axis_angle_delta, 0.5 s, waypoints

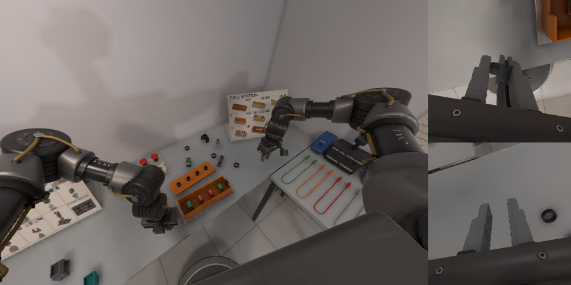R 501 -409 871, 0 0 -100, -25 97 0, 21. L 343 101 824, 1 0 -100, -20 -98 0, 23. Base. Camera 128 -23 1457, 67 -21 -71, -29 -96 0

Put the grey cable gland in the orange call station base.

right position: 0.0 0.0 0.0; rotation: 0.19 0.98 -0.07 0.2
left position: 4.5 -3.8 2.9; rotation: 0.00 0.00 1.00 18.8; gripper: 0.0
base: 0.0 0.0 0.1
